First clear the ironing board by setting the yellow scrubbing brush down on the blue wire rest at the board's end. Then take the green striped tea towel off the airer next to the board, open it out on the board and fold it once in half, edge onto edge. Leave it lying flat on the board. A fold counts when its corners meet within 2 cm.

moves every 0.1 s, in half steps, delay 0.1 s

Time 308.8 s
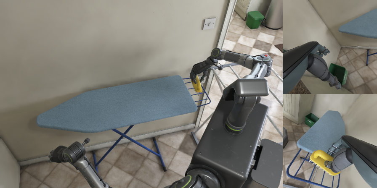C548 R609833588500600500402500480020t519537647i525575649m505574649r485573645l467572630e679748532 L410812413500600500587500451114t518513647i525376648m505376649r485375645l467377622e485802349

R525562508
R510550499500494498500
R505534497
R501518494
hold
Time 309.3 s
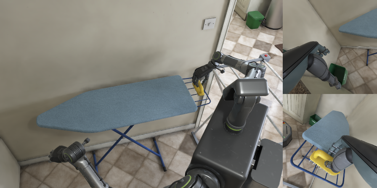C548 R614844590500600500403500474020t519537647i525575649m505574649r485573645l467572630e673761531 L410812413500600500587500451114t518513647i525376648m505376649r485375645l467377622e485802349

R501500496
hold
hold
Rt499523492i499485495m500493498
Rt499510497i499494498m500497499r500499500
Rt500499500i500501500m501500500r500501500
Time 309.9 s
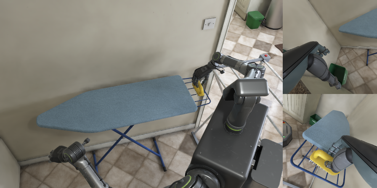C548 R614845590500600500403500474020t519536647i525575649m505574649r485573645l467572630e673761531 L410812413500600500587500451114t518513647i525376648m505376649r485375645l467377622e485802349

Rm500501500l500501500
Rm500501500r500501500l500502500
Rt500501500i500501500m500501500r500501500l500502500
Rt500499500i500503500m500503500r500503500l500503500
Rt500495500i500507500m500506500r500507500l500507500
Rt499490500i500509500m500509500r500511500l500511500
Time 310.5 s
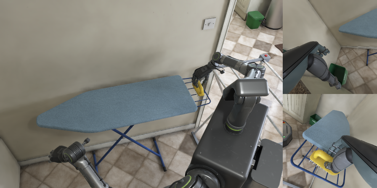C548 R614845590500600500403500474029t519532648i525579649m505578649r485578645l467577630e673761531 L410812413500600500587500451114t518513647i525376648m505376649r485375645l467377622e485802349

Rt499493500l501511500
Ri500503500l500508500
Rl500504500
hold
hold
Rt500501500
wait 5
R501496496
hold
hold
R501476496i500499500m500498500r500499500l500499500
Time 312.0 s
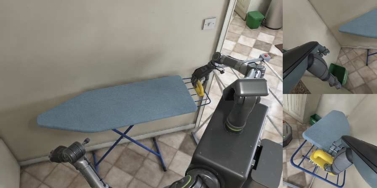C548 R614845590500600500403500474042t518526648i525586649m505585649r485586645l467589630e673761531 L410812413500600500587500451114t518513647i525376648m505376649r485375645l467377622e485802349

R503454496m500499500r500497500l500497500
R507428493t500507499i500496499m500498499
R514416486t500501500i500499500m500499500r500499500l500499500
R535422467496498499500t500501500i500499500m500499500r500499500
R558438448492498497500t501508498i500495499m500497499
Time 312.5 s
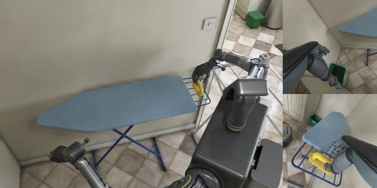C548 R615836590500600500403500474036t518530647i525583649m505583649r485584645l467586630e677752532 L410812413500600500587500451114t518513647i525376648m505376649r485375645l467377622e485802349

R583458427489498492500t500500501i500499500m500499500
R599474415487498490500t500502500i500499500m500499500l500499500
R608482407485498490500t499496501i500502501m500501501
R611486405485498490500
R611486403483498490500
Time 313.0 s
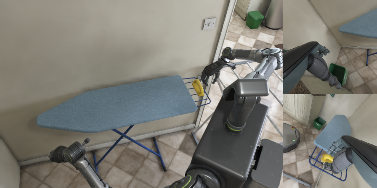C548 R630828576505600494404503473033t518531648i525582649m505582649r485583645l467586630e688730529 L411812413500600500587500451114t518513647i525376648m505376649r485375645l467377622e485802349

R613486403484498488500
R614488407484498488500
R614492413484498488500
R609504433
R602518454493500493500
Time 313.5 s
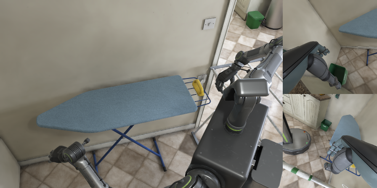C548 R653826558513598485405508471035t518529648i525582649m505582649r485583645l467585630e691710527 L410812412500600500587500451114t518513647i525376648m505376649r485375645l467377622e485802349

R588530478499500496500
R570534492
R545526498502500498500
R522514499
hold
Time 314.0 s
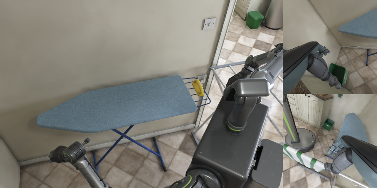C548 R670832553515597482405510471035t518529648i525582649m505582649r485583645l467585630e698716520 L411812413500600500587500451114t518513647i525376648m505376649r485375645l467377622e485802349

hold
hold
hold
R505512497t500502500i500497500m500497500r500497500l500497500
R509530495t501505499i500496499m500498499
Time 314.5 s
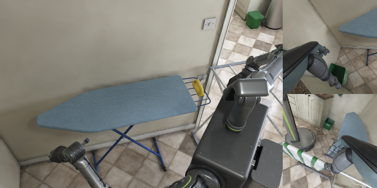C548 R671832553516597483405510471035t518529648i525582649m505582649r485583645l467585630e699716520 L410812413500600500587500451114t518513647i525376648m505376649r485375645l467377622e485802349

R511548492t500501500i500498500m500498500r500499500l501499500
R514558490t500502500i500498500m500499500r500499500l501500500
R514558490t500508498i500495499m500497499
R512554490t500499500i499500500m500499500
R508542489t500498501i500502500m500501500
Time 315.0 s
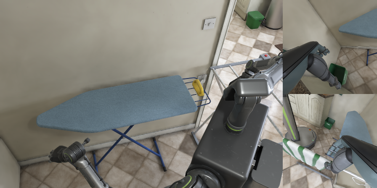C548 R673841553516597483405510471026t518534647i525577649m505579649r485580645l468583630e702728516 L411812413500600500587500451114t518513647i525376648m505376649r485375645l467377622e485802349

R503532490
R503518494
hold
hold
hold
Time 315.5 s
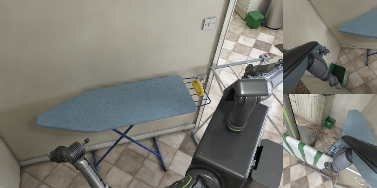C548 R674848552516597483405510471030t518532648i525579649m505580649r485580645l468583630e703737513 L410812413500600500587500451114t518513647i525376648m505376649r485375645l467377622e485802349

R501498496
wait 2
Rt500502500m500499500r500498500l500498500
Rt500505500i500496500m500495500r500495500l500495500
Rt500505500r500495500
Rt500505500i500496500m500495500r500495500l500495500
Rt500504500i500496500m500495500r500495500l500495500
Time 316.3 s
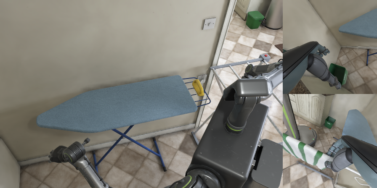C548 R674848551516597483405510471020t518537648i525576649m505575649r485575645l467578630e703737513 L410812413500600500587500451114t518513647i525376648m505376649r485375645l467377622e485802349

Rt500504500i500496500m500495500r500495500l500495500
Rt500504500i500495500m500494500r500494500l500495500
Rt500505500i500495500m500494500r500493499l500495500
Rt500506500i500494500m500496499r500492499l500495500
R506500499500502500500t500502499i500493499m500498498r501497499l500495500
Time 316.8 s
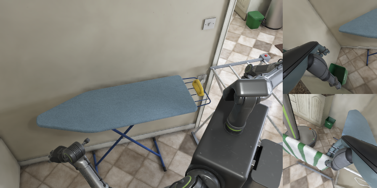C548 R673847551516597483405510471016t518539649i525573650m505572651r484572646l467570630e703737514 L410812412500600500587500451114t518513647i525376648m505376649r485375645l467377622e485802349

Rt500506498i500496499m500496498r501496498l500496500
Rt500511497i499494498m500494498r501495498
Rt501514496i499492497m500493498r500496498
Rt500512497m500494498
hold
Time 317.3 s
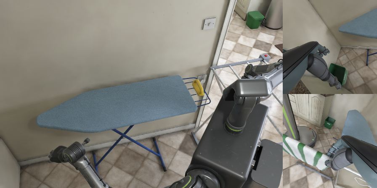C548 R673847551515597482405510471015t518539649i525573650m504572650r485572646l467566630e703737513 L410812413500600500587500451114t518513647i525376648m505376649r485375645l467377622e485802349

Rl500499500
Rr501496499
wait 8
R506494499
R504490499
R504482499
R503474496
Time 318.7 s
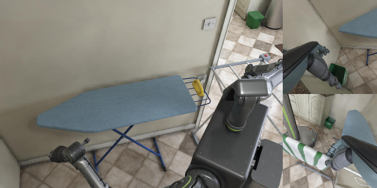C548 R673847551515597482405510471015t518540649i525572650m504572651r485572646l467566630e703736514 L410812413500600500587500451114t518513647i525376648m505376649r485375645l467377622e485802349

R503468496t501512497
R503464496
R499458496m500496499r500498499
R496448497
R494446497
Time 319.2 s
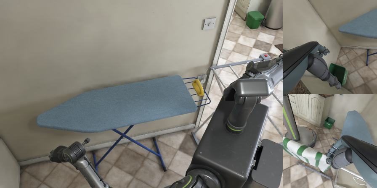C548 R673841551516597483405510471000t518548647i525567648m505566648r485568644l467565630e703728515 L411812413500600500587500451114t518513647i525376648m505376649r485375645l467377622e485802349

R495450495
R497466495
hold
L502498498
R501496496
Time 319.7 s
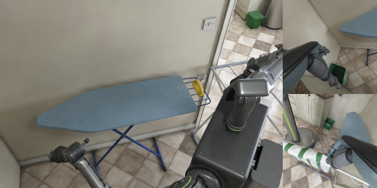C548 R672833551516597483405510471000t518549647i525567648m505566648r485567644l467565630e700716519 L410812412500600500587500451114t518513647i525376648m505376649r485375645l467377622e485802349

hold
hold
hold
hold
hold
hold
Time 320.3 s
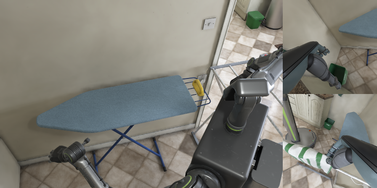C548 R672833551516597482405510471000t518549647i525567648m505566648r485567644l467565630e700716519 L410812413500600500587500451114t518513647i525376648m505376649r485375645l467377622e485802349

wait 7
R485480490492498501500 Lt500499500i500501500m500501500r500501500l500501500
R466462483484498500500t501508497i500495498m500498499r500499500 Lt500496501i500504501m500504500r500505500l500503502
R443440472476496501500t501512496i500493498 Lt500493501i500507501m500508500r500508500l500505503
R426424465468496499500 Lt500491500i500509500m500510500r500510500l500507504
R417416460464496499500r500499500 Lt500489500i500510500m500511500r500510500l501507503
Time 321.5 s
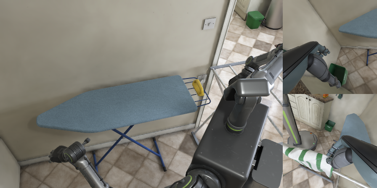C548 R668829549516596476405508470000t518550646i525567648m504565648r485567644l467565630e697713522 L411812413500600500587500451111t518509648i525381649m505380649r485380645l466380624e485802349

R411410457460496498500i499492497m501498499l500499499 Lt500489500i500510500m500511500r500510500l501507503
R410408455456496500500t502510496 Lt500490500i500510500m500511500r500510500l500507503
R410408455453494501500r500499500 L503498496502502500500t500490500i500510500m500510500r500511500l500508503
R408412454455494502500m500497499 L504494501502506500500t500489500i500510500m500510500r500511500l500509502
R402418453459494502500 L507490505504510503500t500489500i500511500m500510500r500511500l500510501
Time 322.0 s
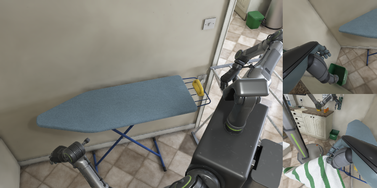C548 R649810539518584449406499465000t518551646i525568649m505565648r485565644l467564629e685704531 L410812413500600500587500451073t518490648i525399649m505399649r485399645l467394630e485802349

R391426454469494504500r500499500 L512482516507518505500t499500500i500501500m500501500r500505500l500508500
R381436455477496505500 L519476525511528508500t500495500i500503500m500502500r500505500l500507499
R373442455485498508500 L523470534515538510500t499500500i500503500m500503500r500502500l500498499
R367448456491500509500r500499500 L525466538516542512500t500496500i500505500m500505500r500502500l500500499
R363450456497504510500 L527464540518546513500i500502500m500501500r500501500l500502500
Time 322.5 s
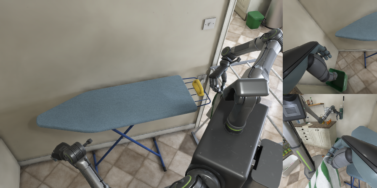C548 R626796530519574435408490462000t518551646i525567649m505565648r485564644l467564629e681706534 L413808418496600506577507437058t517483648i525408649m505407649r485408645l467403630e485802347

R363452454501506510500 L528462542518546513500t501491499i500504499m500502499
R363452454504508513500r500499500 L528464542518546513500t500498500i500501500m500501500
R363452454508510513500 L528462544518546513500t500497500i500502500m500502500
R363452454512514514500 L528462544519546511500t500502500i500499500
R363450454516516512500r500499500 L528462542519546511500i500499500
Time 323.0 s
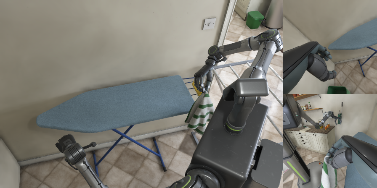C548 R601788522513575435408485464000t518551646i525568649m505565648r485563644l467564629e678708536 L418802427491598518555520419050t518478648i525410649m505409649r485409645l467406630e484802346

R363450454518518513500 L526464542519546511500
R365448452520520515500 L524464542519546509500
R368446451522520517500r500499500 L522464542519546507500
R372442451521518519500 L523464540520544503500
R372440449521516523500 L523464540520542499500
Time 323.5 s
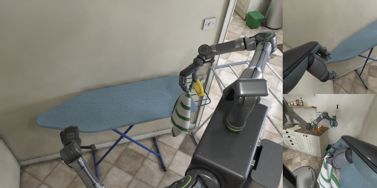C548 R573779514502583444406483471000t518551646i525568649m505565648r485562644l467564629e674712539 L422795436492594532526533409051t518479648i525410649m505410649r485409645l467406630e481799346

R374440449520514527500r500499500 L521464539519542497500
R378440450518512527500 L519466539519540497500
R380442452515510524500 L519468537517540496500
R379442454513510522500 L519470535516538498500
R377442454514510518500 L519468535516538498500
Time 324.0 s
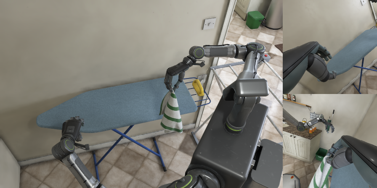C548 R548768505485589456407473476000t518551646i525568649m505565648r485561644l467564629e663737544 L427788446504590544499544410051t518479648i525410649m505410649r485409645l467406630e475793350

R378440452514510516500 L519468537517538496500
R376440450512510514500 L519466539519540497500
R376440450512508514500 L519466539519540497500
R376440450510508512500 L519468539518540499500
R388444453510506512500 L519470535514534498500
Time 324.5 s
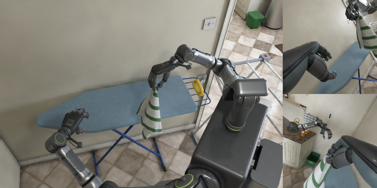C548 R523758496474590465409465479000t518551646i525568649m505565648r485561644l467564629e627767544 L431782454518584551477554419051t518479648i525410649m505410649r485409645l467406630e470785358

R405452458509506509500 L516474531512530500500
R436466470 L513480520508520499500
R468480481503502505500
R489490490
hold
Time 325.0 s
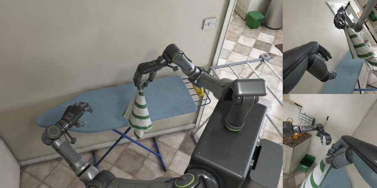C548 R505750490468590470410462480000t518551646i525568649m505565648r485561644l467564629e594776537 L434777460529580553463561430051t518479648i525410649m505410649r485409645l467406630e467778366

hold
hold
hold
L501498496
L503496494
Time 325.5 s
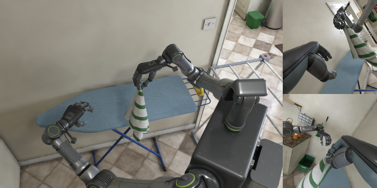C548 R505749490467590471410461480000t518551646i525568649m505565648r485561644l467564629e593777536 L434777461529579553462561430051t518479648i525410649m505410649r485409645l467406630e467777366

R503498496
L503496494
hold
hold
hold
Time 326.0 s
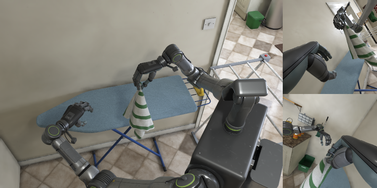C548 R505749490467590471410461480000t518551646i525568649m505565648r485561644l467564629e593777536 L434777460529579553462561430051t518479648i525410649m505410649r485409645l467406630e467778366

hold
hold
hold
hold
hold
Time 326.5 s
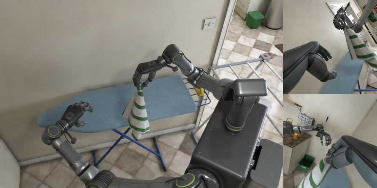C548 R505749490467590471410461480000t518551646i525568649m505565648r485561644l467564629e593777536 L434777460529579553462561430051t518479648i525410649m505410649r485409645l467406630e467778366

hold
hold
hold
hold
hold
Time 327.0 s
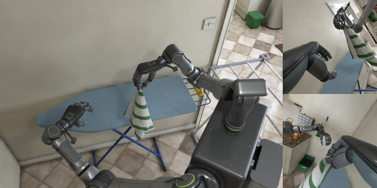C548 R505749490467590471410461480000t518551646i525568649m505565648r485561644l467564629e593777536 L434777460529579553462561430051t518479648i525410649m505410649r485409645l467406630e467778366

hold
hold
hold
hold
hold
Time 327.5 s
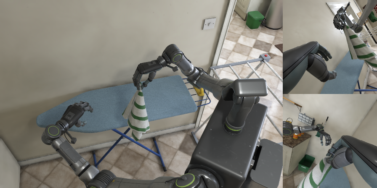C548 R505749490467590471410461480000t518551646i525568649m505565648r485561644l467564629e593777536 L434777460529579553462561430051t518479648i525410649m505410649r485409645l467406630e467778366

hold
hold
hold
hold
hold
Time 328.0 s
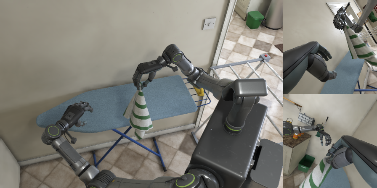C548 R505749490467590471410461480000t518551646i525568649m505565648r485561644l467564629e593777536 L434777460529579553462561430051t518479648i525410649m505410649r485409645l467406630e467778366

hold
hold
hold
hold
hold
